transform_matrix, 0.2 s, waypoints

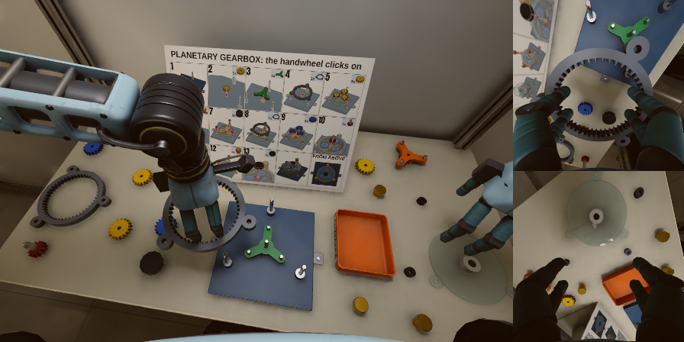R 293 -373 136, 0 0 -100, -78 63 0, 92, tips 19 -54 131, 19 55 131, -19 55 131, -19 -54 131. L 321 86 136, 2 1 -100, -98 -21 -2, 77, tips 18 47 131, 19 -46 131, -19 -46 132, -19 47 131. Base. Head -1 56. Camera 124 -3 540, 56 -1 -83, -2 -100 0
right matrix: -0.625 -0.780 0.000 0.293 -0.780 0.625 -0.001 -0.373 0.000 -0.001 -1.000 0.136; gripper: 0.092; thumb: 0.019 -0.054 0.131; index: 0.019 0.055 0.131; middle: -0.019 0.055 0.131; ring: -0.019 -0.054 0.131
left matrix: 0.214 -0.977 0.015 0.321 -0.977 -0.214 0.014 0.086 -0.010 -0.018 -1.000 0.136; gripper: 0.077; thumb: 0.018 0.047 0.131; index: 0.019 -0.046 0.131; middle: -0.019 -0.046 0.132; ring: -0.019 0.047 0.131
base: 0.000 0.000 0.000
head: -0.022 0.970

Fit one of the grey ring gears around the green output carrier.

right matrix: -0.625 -0.780 0.001 0.294 -0.780 0.625 0.001 -0.374 -0.002 0.000 -1.000 0.135
left matrix: -0.107 -0.994 0.007 0.293 -0.994 0.107 0.002 0.009 -0.003 -0.007 -1.000 0.141; gripper: 0.112; thumb: 0.019 0.063 0.128; index: 0.019 -0.066 0.127; middle: -0.019 -0.065 0.128; ring: -0.019 0.064 0.128
